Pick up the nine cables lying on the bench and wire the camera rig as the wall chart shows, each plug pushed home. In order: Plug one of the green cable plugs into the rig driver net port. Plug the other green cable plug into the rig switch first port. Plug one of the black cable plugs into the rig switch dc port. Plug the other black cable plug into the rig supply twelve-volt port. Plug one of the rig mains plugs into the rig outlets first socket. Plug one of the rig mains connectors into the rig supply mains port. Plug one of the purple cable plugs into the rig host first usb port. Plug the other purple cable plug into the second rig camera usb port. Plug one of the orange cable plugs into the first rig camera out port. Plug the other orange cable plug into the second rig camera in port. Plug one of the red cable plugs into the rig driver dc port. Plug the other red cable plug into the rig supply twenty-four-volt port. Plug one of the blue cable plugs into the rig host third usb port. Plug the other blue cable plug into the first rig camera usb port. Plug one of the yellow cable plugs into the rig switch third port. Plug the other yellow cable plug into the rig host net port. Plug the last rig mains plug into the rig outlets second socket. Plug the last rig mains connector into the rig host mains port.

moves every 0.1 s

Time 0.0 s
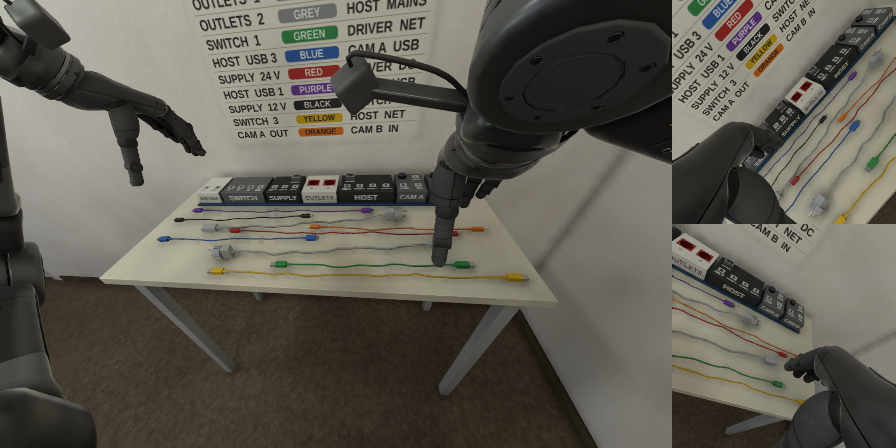C539 R529548306500600499536501593096t515488623i521606624m504606625r487607622l472604602e592528263 L426536341500600501462501408096t515512623i521394624m504394625r487393622l472396602e382551293 E522528

R501499499 L501498498
R500495498e501491496 L500494498
R500487497501500500500e500478490 L500486497501500500500e499490497
R500478496e500467485 L500479496e500482496
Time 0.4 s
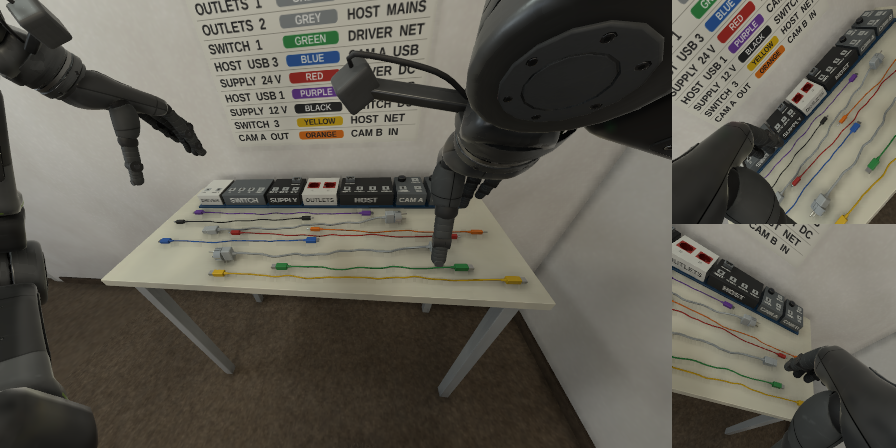C538 R530548307500600500536500593096t515488623i521606624m504606625r487607622l472604602e592527262 L426535342501600501462501408096t515512623i521394624m504394625r487393622l472396602e383552294 E522528

R501479497e499468486 L500479497e500481496
R501487499e499476489 L501486500e501486498
R501498502499500500500 L502497502499500500500
hold
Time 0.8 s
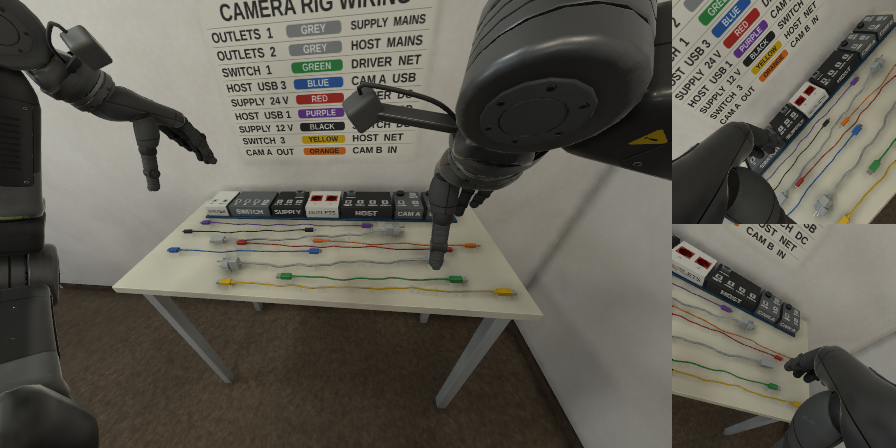C536 R532551312500600499536501593096t515488623i521606624m504606625r487607622l472604602e594524262 L428538347501600501461501408096t515512623i521394624m504394625r487393622l472396602e385553298 E522528

hold
hold
hold
R501498497
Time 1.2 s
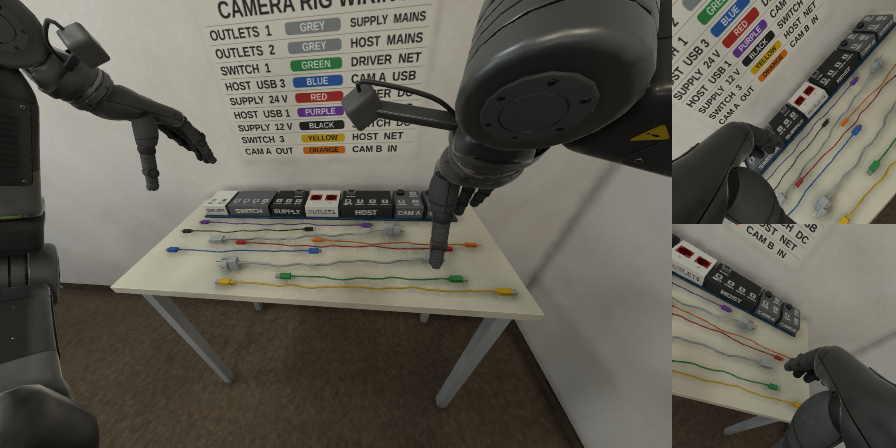C537 R532550311500600499536501593096t515488623i521606624m504606625r487607622l472604602e594524262 L428538346501600501461501408096t515512623i521394624m504394625r487393622l472396602e385553298 E522528

B502505505
B507516514
B513529526
B518541536
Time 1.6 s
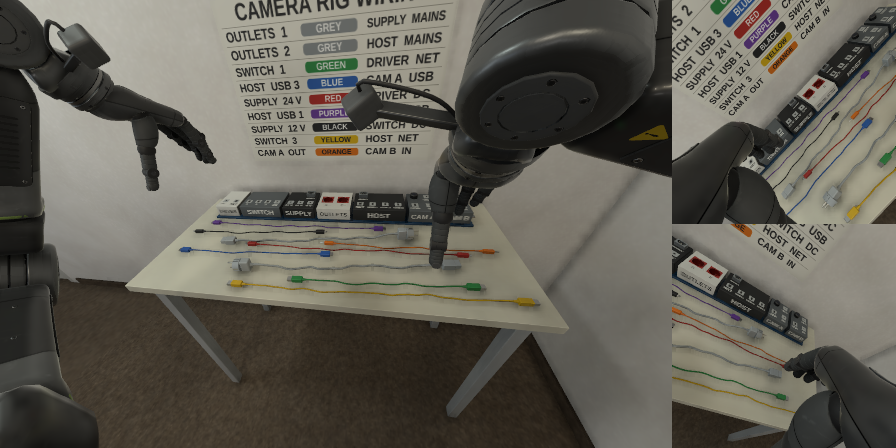C536 R531550312499600500536500593096t515488623i521606624m504606625r487607622l472604602e595524260 L428537347500600501461501408096t515512623i521394624m504394625r487393622l472396602e386554299 E522528

B521551545
B522556549
B523557551
B522554548
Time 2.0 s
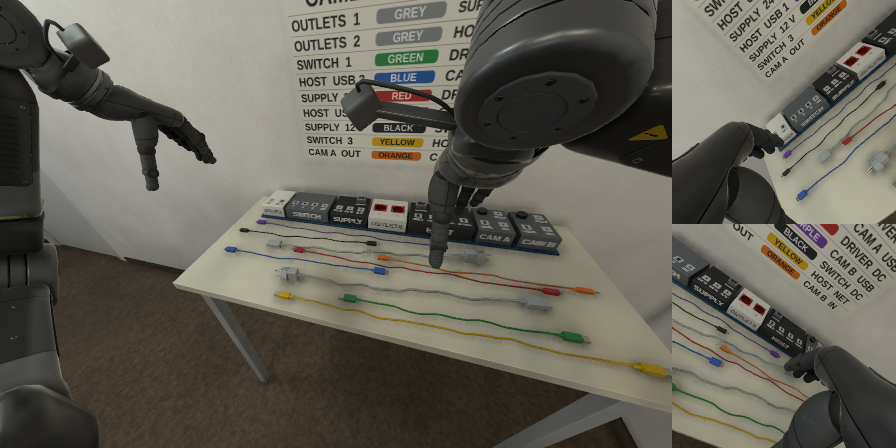C537 R532550311500600499536501593096t515488623i521606624m504606625r487607622l472604602e597524257 L428538346501600500462501408096t515512623i521394624m504394625r487393622l472396602e389553297 E522528

B520548543
B516538533
B511525523
B505511511
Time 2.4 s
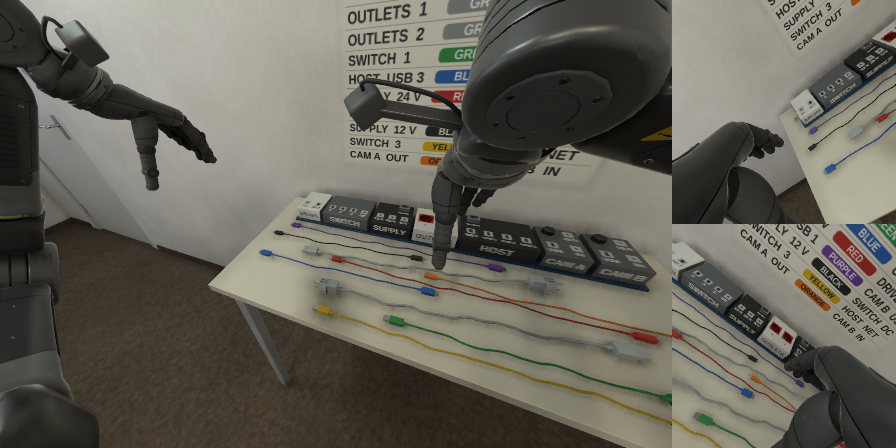C537 R533550311500600499536501593096t515488623i521606624m504606625r487607622l472604602e597524259 L429538345501600500462501408096t515512623i521394624m504394625r487393622l472396602e387553296 E522528

hold
hold
hold
hold
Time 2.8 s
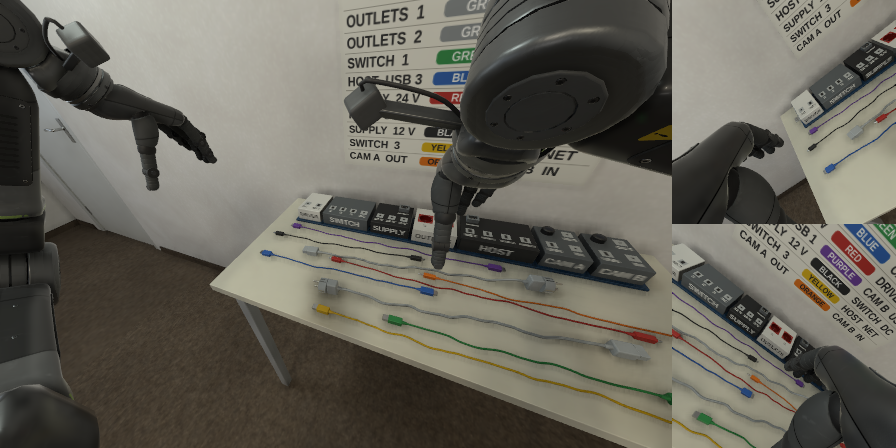C537 R532550311500600499536501593096t515488623i521606624m504606625r487607622l472604602e594524262 L428537346501600501461501408096t515512623i521394624m504394625r487393622l472396602e384553298 E522528

L497501502
hold
hold
hold
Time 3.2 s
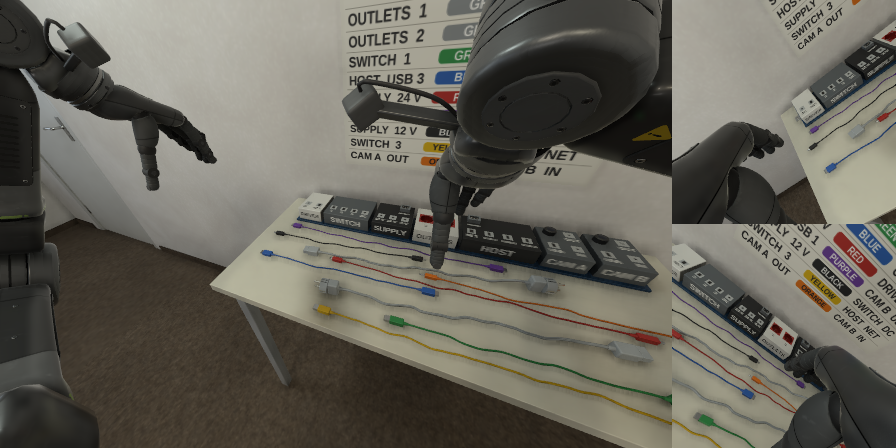C537 R532550311500600499536501593096t515488623i521606624m504606625r487607622l472604602e594524261 L428538346501600501461501408096t515512623i521394624m504394625r487393622l472396602e385553298 E522528

hold
hold
E499499
E484484
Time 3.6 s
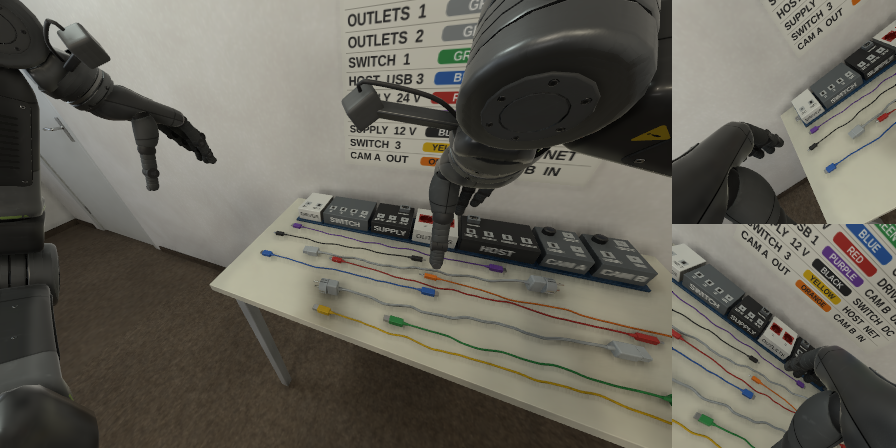C537 R532550312500600499536501593096t515488623i521606624m504606625r487607622l472604602e594524262 L428538346501600501462501408096t515512623i521394624m504394625r487393622l472396602e385553298 E522528

E457458
E429432
E415419
E426429
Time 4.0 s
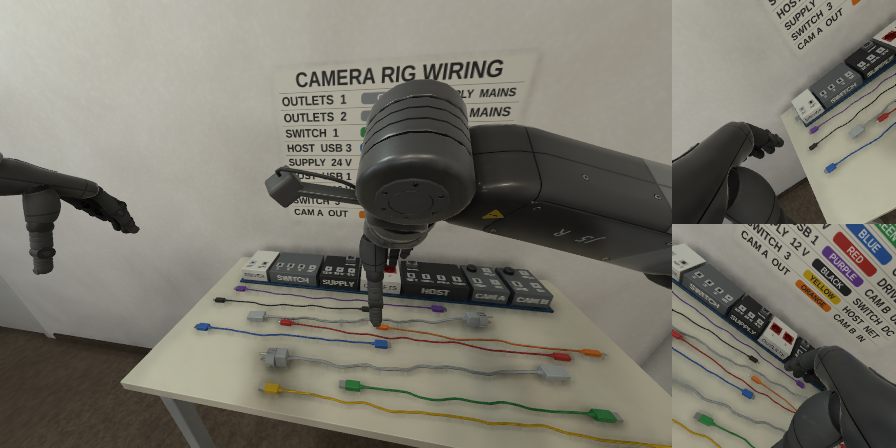C522 R508556316500600499510501599096t515488623i521606624m504606625r487607622l472604602e581530284 L399543322501600501487501401096t515512623i521394624m504394625r487393622l472396602e370559264 E507513

E453455
hold
hold
hold
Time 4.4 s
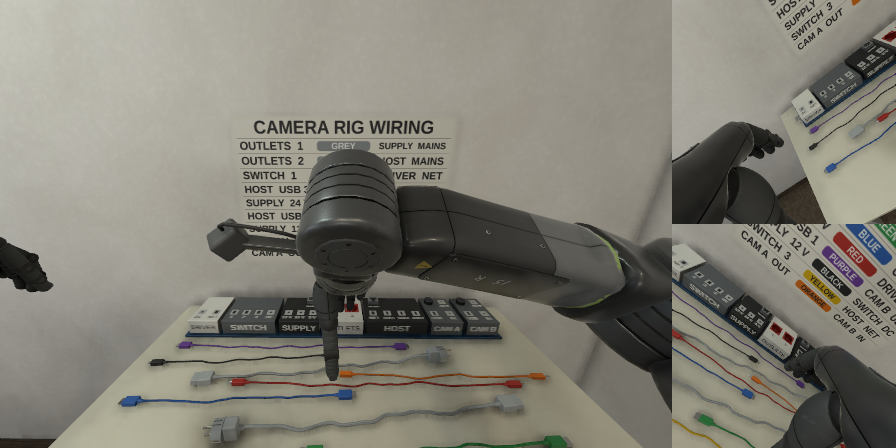C516 R498559316500600499499501600096t515488623i521606624m504606625r487607622l472604602e574533293 L389546310500600501499501400096t515512623i521394624m504394625r487393622l472396602e366562249 E500507

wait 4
R500500498499500501500
R499501496498500503500
R497503494496501505500e502499499
R495504492494501507500e504496497
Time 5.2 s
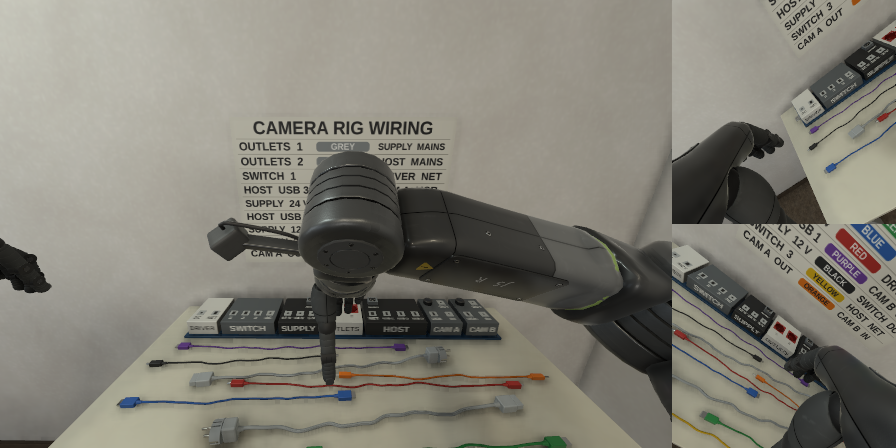C516 R497560315497600497499503600096t515488623i521606624m504606625r487607622l472604602e575533293 L389546310500600501499501400096t515512623i521394624m504394625r487393622l472396602e366562249 E500507

R492505489492502510500e506495496
R490505486490502513500e509499497
R488505483487504515500e509499497
R487505479484505517500e509498496
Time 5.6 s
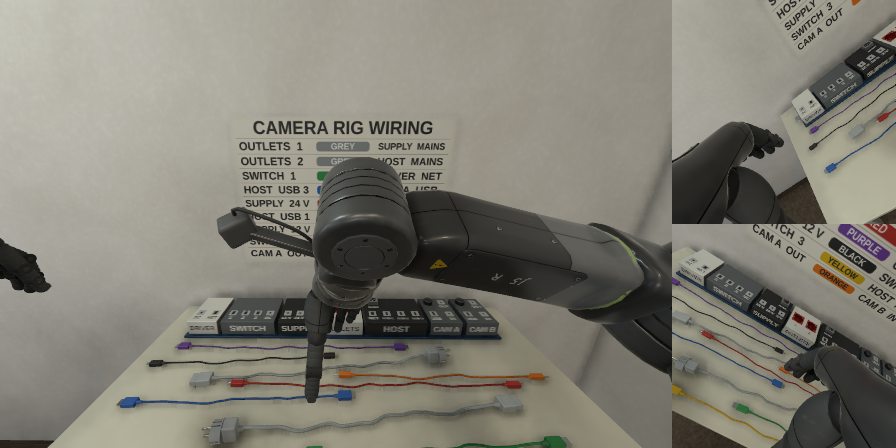C516 R492562310481597484501516599096t515488623i521606624m504606625r487607622l472604602e578532292 L389546310500600501499501400096t515512623i521394624m504394625r487393622l472396602e366562249 E500507

R485503476481507519500e512498495
R483500473478509522500e514498494
R482495472474512523500e515499494
R482490471471515524500e515498493
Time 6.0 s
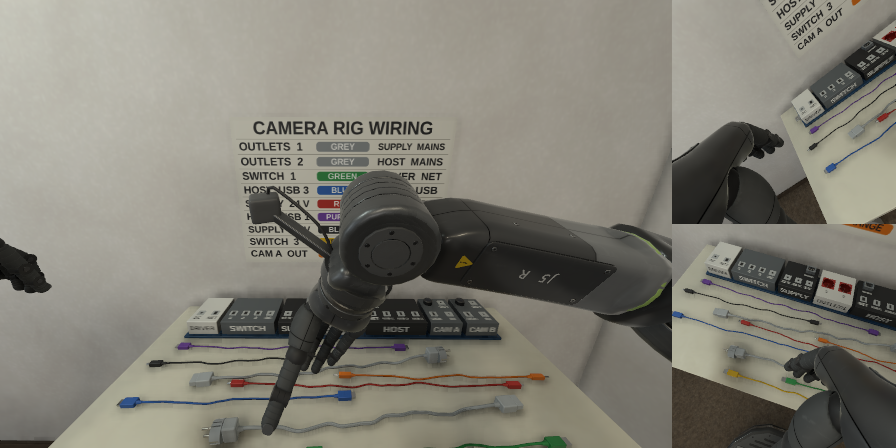C516 R484562300453580462503544590096t515488623i521606624m504606625r487607622l472604602e583531290 L388546310500600501499501400096t515512623i521394624m504394625r487393622l472396602e366562249 E500507

R482484471467518525500e517497491
R483477474463520527500e518498490
R484470479459523527500e520500490
R487463486455526527500e520500489
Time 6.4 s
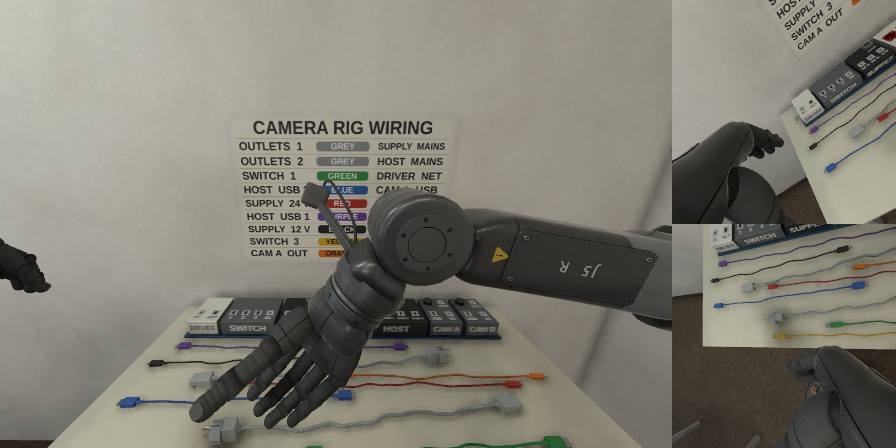C516 R476553289420536451501582558096t515488623i521606624m504606625r487607622l472604602e590530286 L388546310500600501499501400096t515512623i521394624m504394625r487393622l472396602e366562249 E500507

R490456495451528527500e519499488
R494453505447530527500e521500487
R500451517444531527500e520501487
R507451529441532527500e521502486
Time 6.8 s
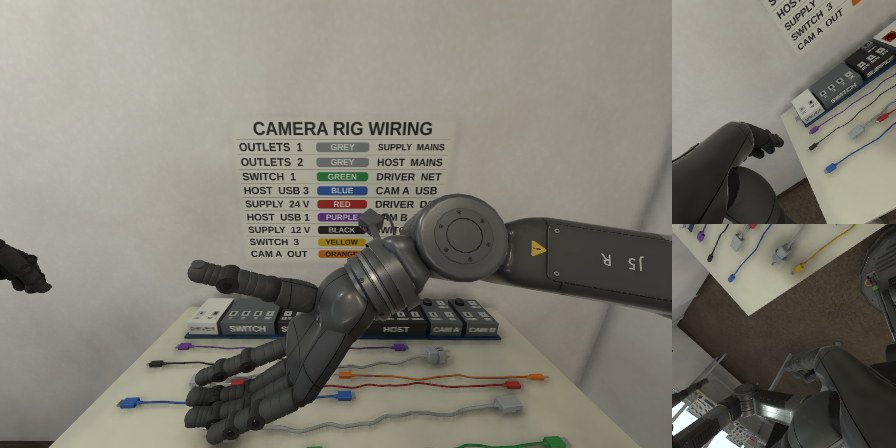C516 R472535291404478484479598496096t515488623i521606624m504606625r487607622l472604602e598530281 L388546310501600501499501400096t515512623i521394624m504394625r487393622l472396602e366562249 E500507

R515455539440532527500e521503486
R523461548438533528500e520502485
R530468553439532529500e518500485
R537477555441531530500
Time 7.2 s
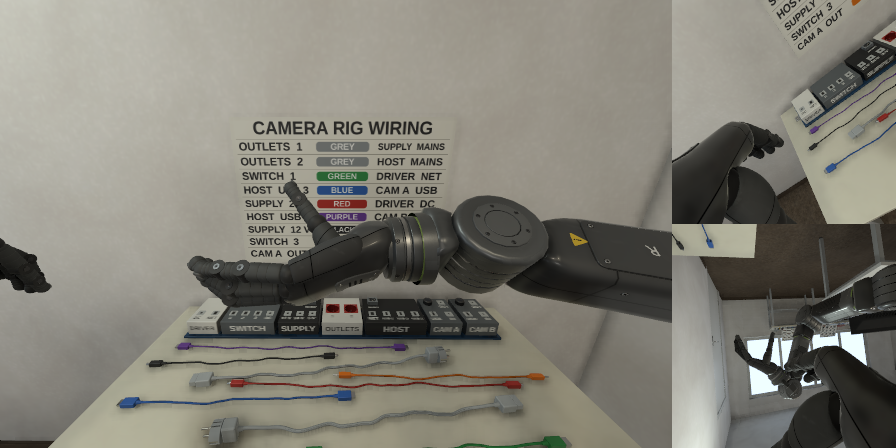C516 R479518311425460552435555448096t515488623i521606624m504606625r487607622l472604602e605530275 L388546310500600501499501400096t515512623i521394624m504394625r487393622l472396602e366562249 E500507

R541485553444531530500
R545494549447531530500
R546502542450531529500
R547509534453530528500e507497490
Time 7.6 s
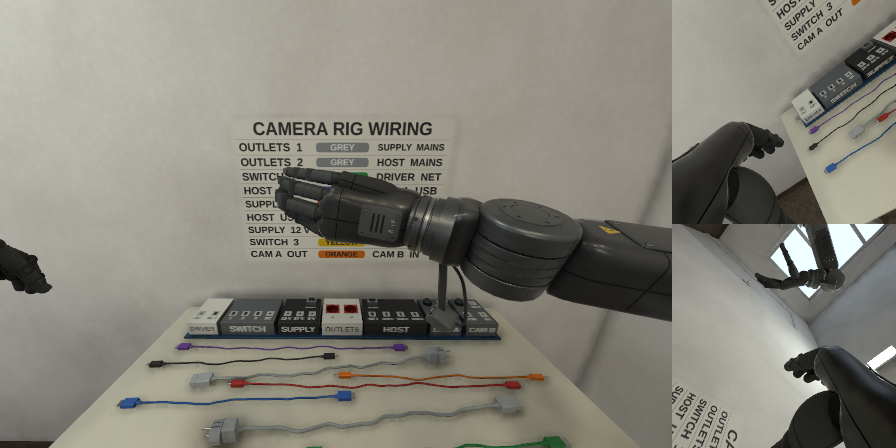C516 R497516332467494594407488466096t515488623i521606624m504606625r487607622l472604602e609529270 L388546310500600501499501400096t515512623i521394624m504394625r487393622l472396602e366562249 E500507

R546514525457530526500e505496491
R546520516459530525500e504496492
R544523507463530522500e503493491
R543526499464529520500e501492491
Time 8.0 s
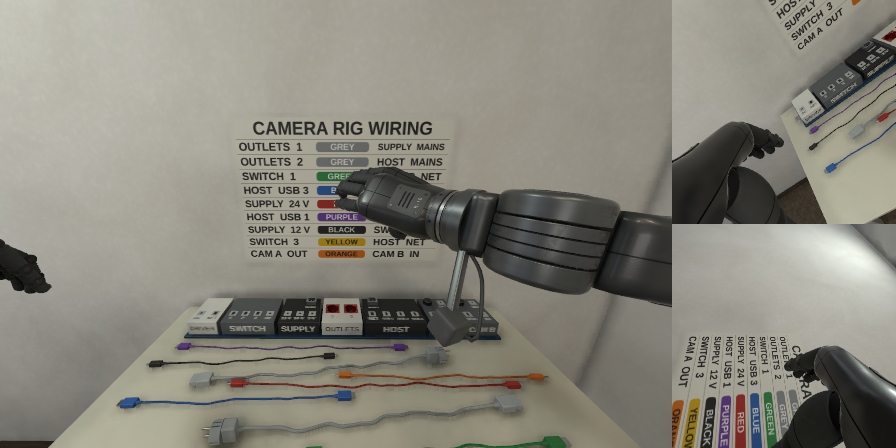C516 R515525340499542591415452521096t515488623i521606624m504606625r487607622l472604602e611527266 L388546310501600501499501400096t515512623i521394624m504394625r487393622l472396602e366562249 E500507

R540528491467528517500
R537529484469528515500
R535528479472527512500
R533526475473526510500
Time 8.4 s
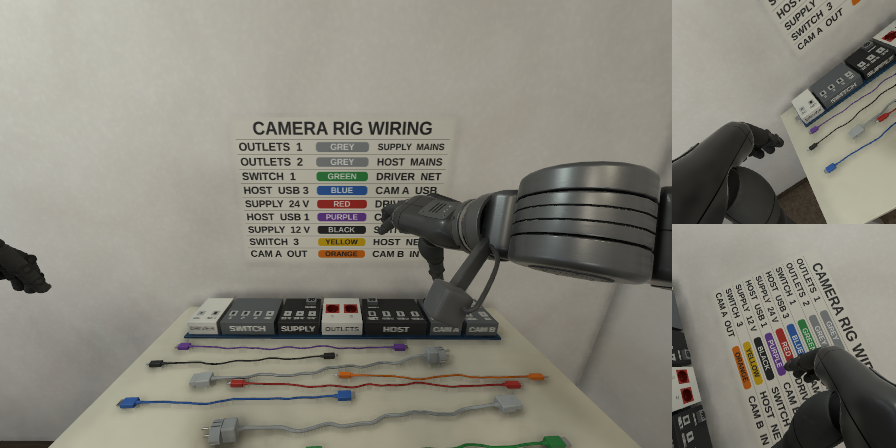C516 R530538335515577562443456569096t515488623i521606624m504606625r487607622l472604602e612525263 L388546310500600501499501400096t515512623i521394624m504394625r487393622l472396602e366562249 E500507

R531523472476524507500
R528521469478523505500
R525518469480521503500
R522514470482519502500
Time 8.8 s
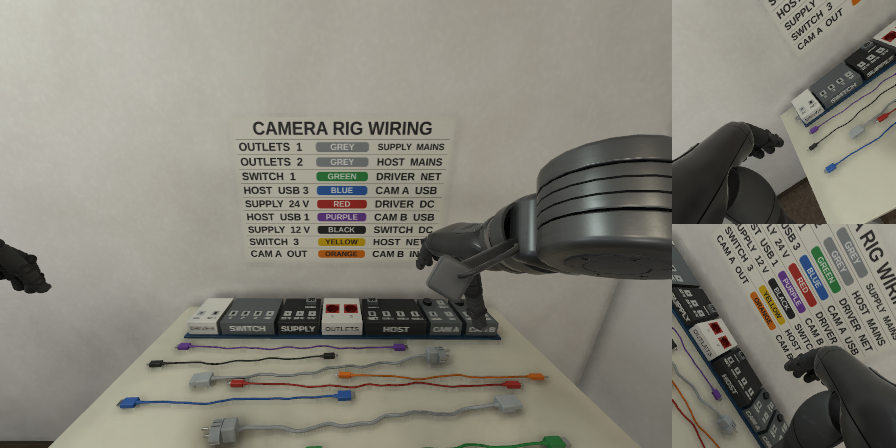C516 R542547323522593530471476593096t515488623i521606624m504606625r487607622l472604602e613523260 L388546310500600501499501400096t515512623i521394624m504394625r487393622l472396602e366562249 E500507

R519511472485517501500
R517508474487515500500
R515506477489512500500
R512504481491509499500
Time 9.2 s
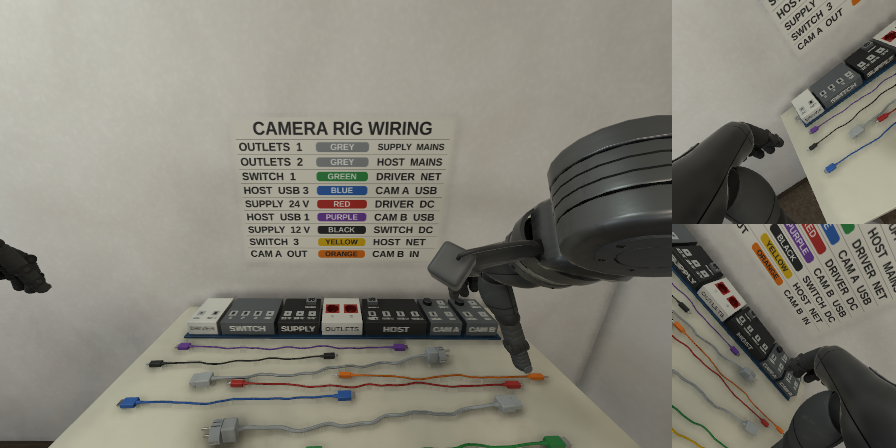C516 R549552313525597508491494599096t515488623i521606624m504606625r487607622l472604602e613522258 L388546310500600501499501400096t515512623i521394624m504394625r487393622l472396602e366562249 E500507

R509503485493507499500
R506502489495505499500
R504500493
R502499497499501500500
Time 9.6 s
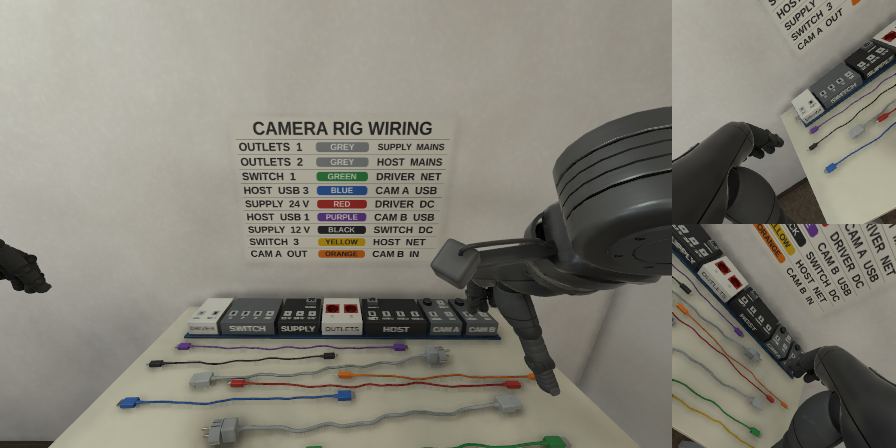C516 R551553308526597499499501600096t515488623i521606624m504606625r487607622l472604602e613521258 L388546310500600501499501400096t515512623i521394624m504394625r487393622l472396602e366562249 E500507

hold
hold
R501500499
hold
E500503
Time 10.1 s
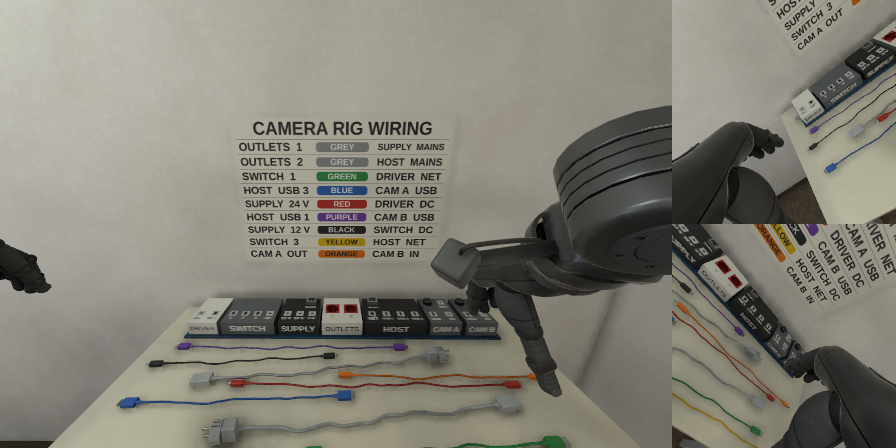C516 R551553308526597499499501600096t515488623i521606624m504606625r487607622l472604602e613521258 L388546310500600501499501400096t515512623i521394624m504394625r487393622l472396602e366562249 E500507

E500521
E500551
E500582
E500598
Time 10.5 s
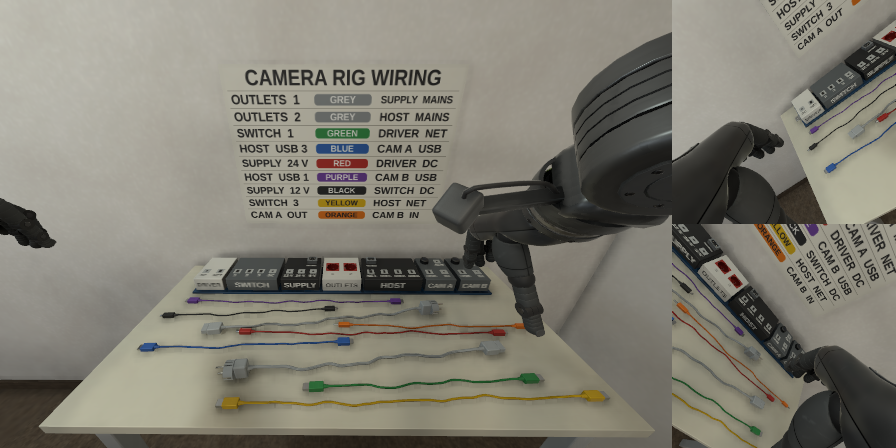C528 R551548308526597499499501600096t515488623i521606624m504606625r487607622l472604602e613516258 L388541310500600501499501400096t515512623i521394624m504394625r487393622l472396602e366557249 E500519

E500593
E500566
hold
hold
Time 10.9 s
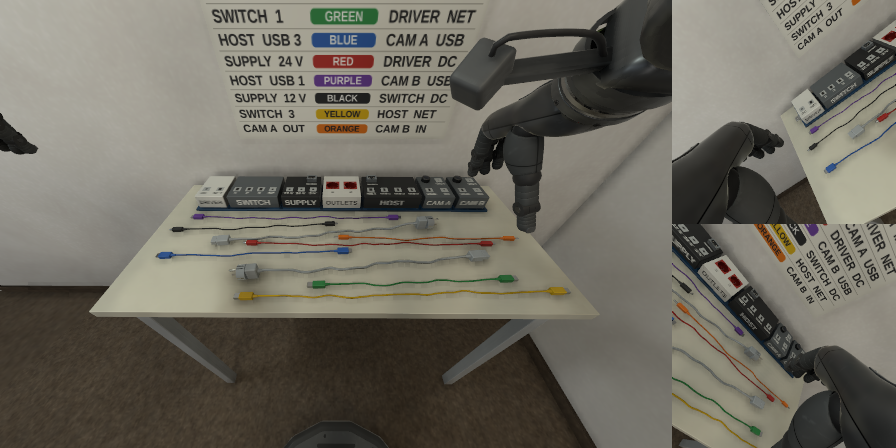C544 R551542310526597499499501600096t515488623i521606624m504606625r487607622l472604602e613510260 L388535312500600501499501400096t515512623i521394624m504394625r487393622l472396602e366551251 E500534

hold
hold
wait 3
Li499500500m500504500
Li498500500m500524497r500516501l500505502
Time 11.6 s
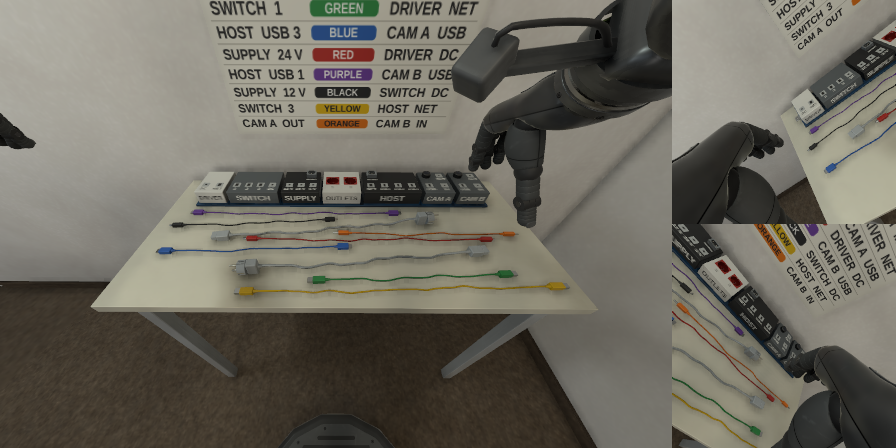C544 R551542310526597499499501600096t515488623i521606624m504606625r487607622l472604602e613510260 L388535312500600501499501400096t515512623i521394624m504396625r487393622l472396602e366551251 E500535

Li496500500m501551480r500543492l502529507
Li495500500m502555456r502562465l506558491
Lm502535456r503549448l507559463
Lm501513473l505534455
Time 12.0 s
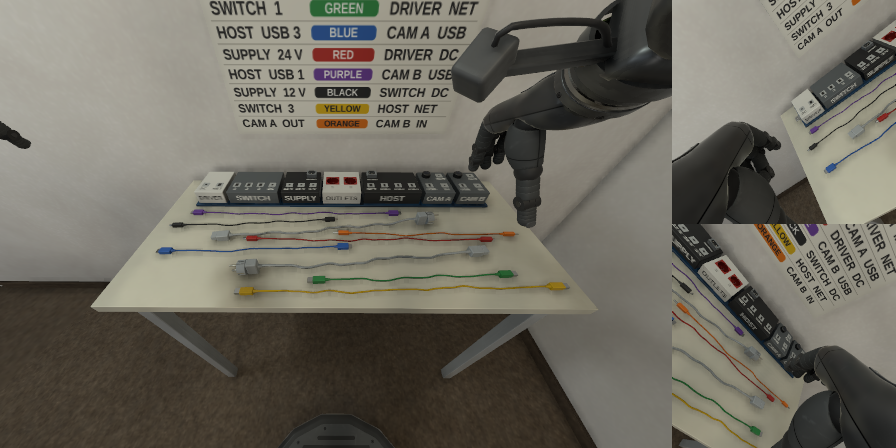C544 R551542310526597499499501600096t515488623i521606624m504606625r487607622l472604602e613510260 L388535312500600501499501400072t515512623i516396624m506455581r490460580l479460583e366551251 E500535

Lr501504480l501507466
Lm500501495r500500495l500500489
Lr500499495l500500495
Ri499500500m500496500 Ll500500498
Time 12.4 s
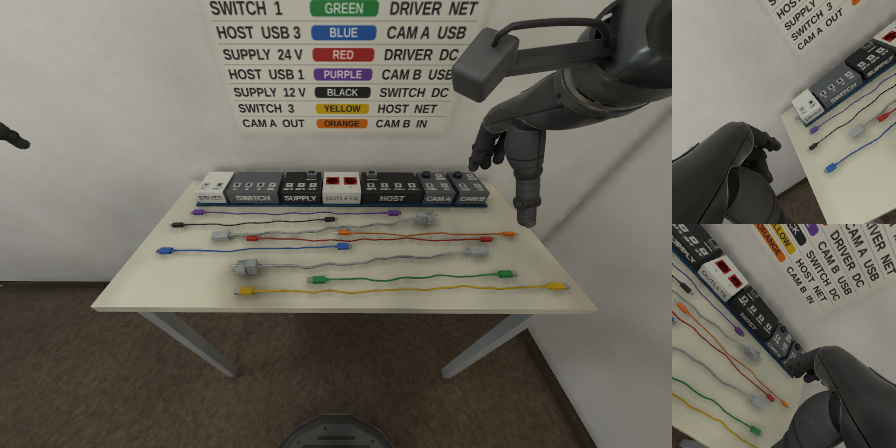C544 R551542310526597499499501600096t515488623i521606624m504606625r487607622l472604602e613510260 L388535312500600501499501400071t515512623i515396624m506457575r490460568l479462561e366551251 E500535

Ri498500500m500476497r500484501l500495503
Ri496500500m501449480r500456492l502471507
Ri495500500m502445456r502438465l507442492
Rm502465456r503452448l507441463
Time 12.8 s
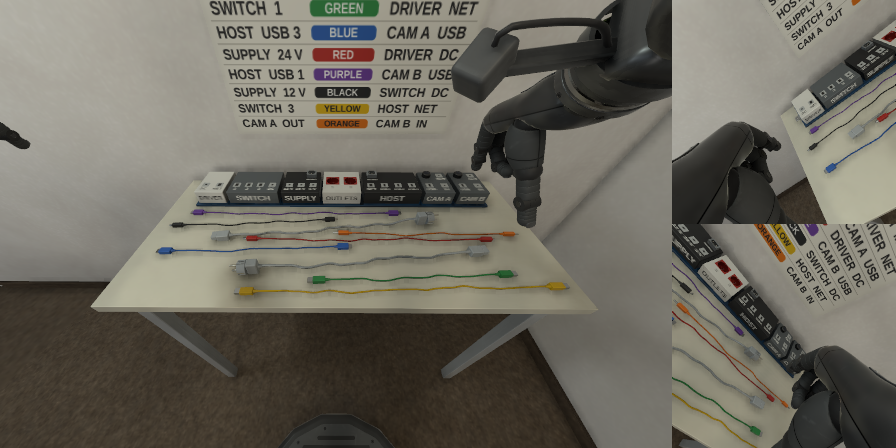C544 R551542310526597499499501600074t515488623i516605624m505549594r488550601l477559604e613510260 L388535312500600501499501400071t515512623i515396624m506457574r490460566l478461560e366551251 E500535

Rm501487473r502478458l504466452
Rr501496480
Rm500499495l501501489
Rr500500498l501500498
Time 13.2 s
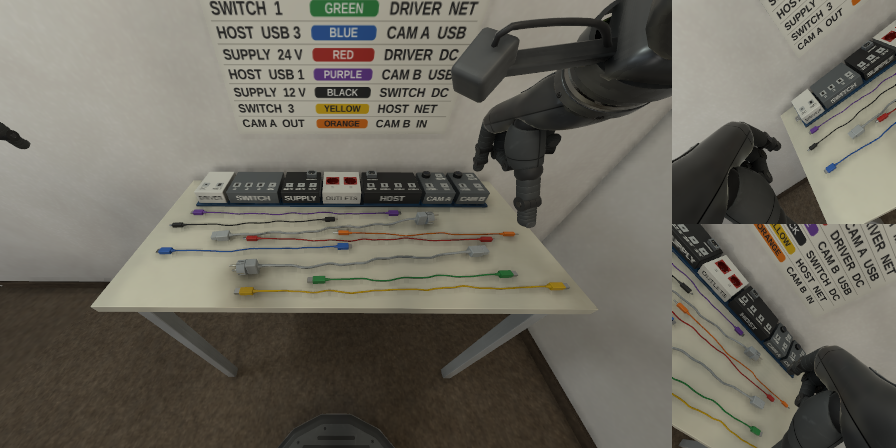C544 R551542310526597499499501600071t515488623i515604624m506543576r490539570l479539562e613510260 L388535312500600501499501400071t515512623i515396624m506457574r490460566l478461560e366551251 E500535

Rr500500498l500500498 B498493500
Rr500500498l500500498 B495480500
Rr500500498 B492464500
Rr500500498l500500499 B489452500
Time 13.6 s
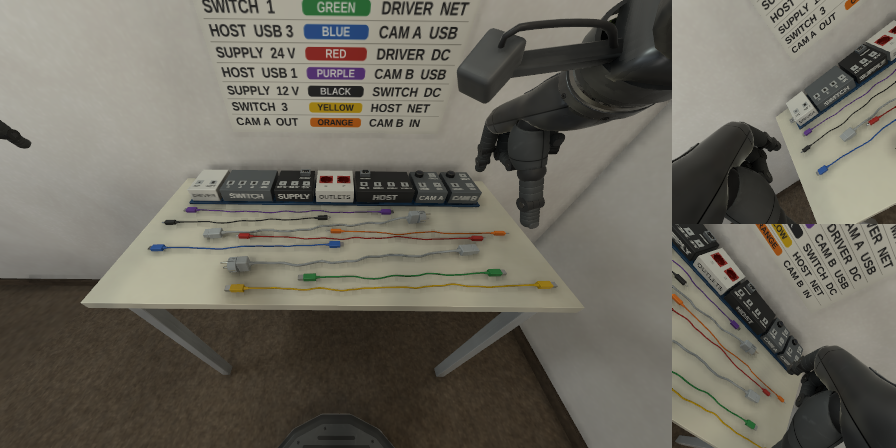C544 R552542310526596499499501600071t515488623i515604624m506544574r490539568l479538560e613510260 L389535312501600501499501400071t515512623i515396624m506457574r490460566l478461560e366551252 E500535

B488446500
Rr500501499 B488447500
Rr500501499 B490458500
B494473500
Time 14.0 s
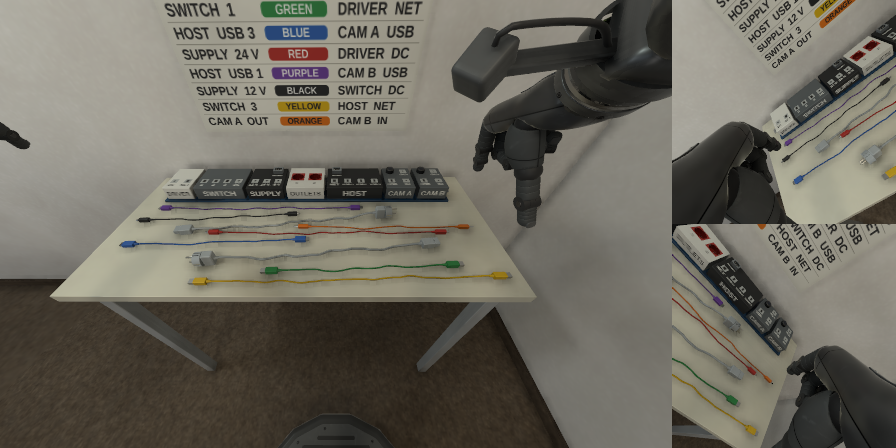C544 R551542311525597499499501600071t515488623i515604624m506544574r490540566l479539559e609510261 L388534312500600501499501400071t515512623i515396624m506457574r490460566l478461560e362551252 E500535

hold
hold
hold
hold
